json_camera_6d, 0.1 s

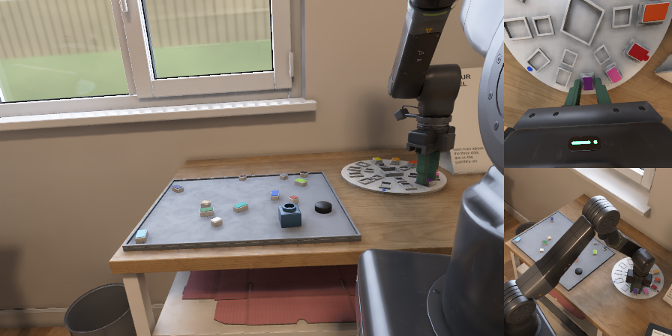R 426 22 723, 7 94 32, 87 -22 44, 26. Base. Camera 312, -7 -94 -32
{"arm": {"position": [0.426, 0.022, 0.723], "rotation": [-0.484, -0.250, 0.839, 0.872, -0.217, 0.439], "gripper": 0.026}, "base": [0.000, 0.000, 0.000]}

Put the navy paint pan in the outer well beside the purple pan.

{"arm": {"position": [0.422, 0.005, 0.717], "rotation": [-0.484, -0.249, 0.839, 0.872, -0.216, 0.439], "gripper": 0.033}, "base": [0.000, 0.000, 0.000]}
